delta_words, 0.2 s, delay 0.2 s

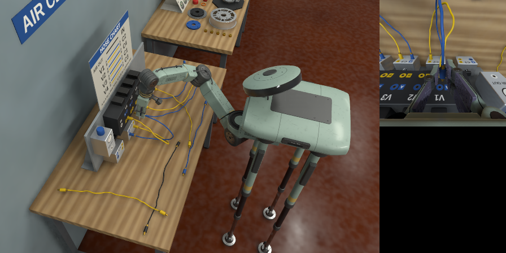R -187 1282 1161, -20 98 5, -26 0 -97, 14. Base. Camera 1528, 3 76 64, 100 -4 0

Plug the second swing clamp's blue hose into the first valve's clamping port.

R left 16 down 11 away 12 tipleft 1 close 14 B500500500
